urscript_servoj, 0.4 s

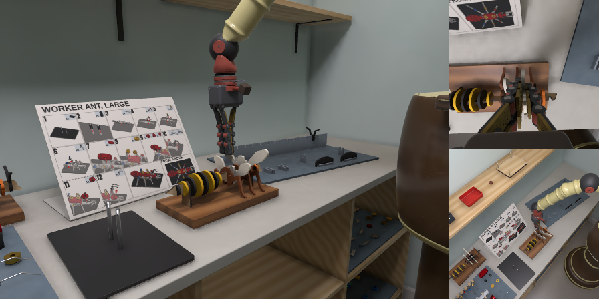R joints -51 33 37 71 3 42 28, 417 499 132, -6 -2 -100, 35 -94 0, 5. Torso joints 352. Base. Camera -431 849 338, 90 -36 -23, -37 -93 0
servoj([-0.8958, 0.5745, 0.6508, 1.2342, 0.0526, 0.7296, 0.4949])
rq_move(246)
set_torso([0.352])
set_base([0.000, 0.000, 0.0000])

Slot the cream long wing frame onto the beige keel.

servoj([-0.8951, 0.5839, 0.6542, 1.2308, 0.0534, 0.7195, 0.4935])
rq_move(255)
set_base([0.000, 0.000, 0.0003])
